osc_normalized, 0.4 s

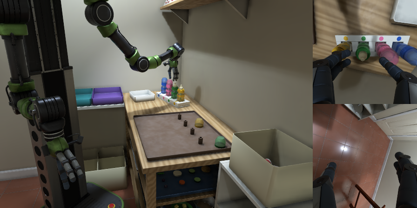R 471 -320 907, 66 -17 -73, 71 -18 68, 126, tips 0 -75 146, 12 74 147, -12 74 147. L 215 815 1005, 0 0 -100, -82 57 0, 63, tips 0 41 145, 12 -39 146, -12 -39 147. Base. Camera 994 -642 1350, -51 80 -32, 84 54 0

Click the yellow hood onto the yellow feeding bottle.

[0.000, 0.000, 0.000, 0.000, 0.000, 0.000, -1.00, 0.000, 0.000, 0.000, 0.000, 0.000, 0.000, 0.000, 0.000, 0.000, 0.398, -0.389, -0.043, -0.005, -0.004, -0.282, 0.00, 0.000, 0.000, 0.000, 0.000, 0.000, 0.000, 0.000, 0.000, 0.000, 0.000, 0.000, 0.000]
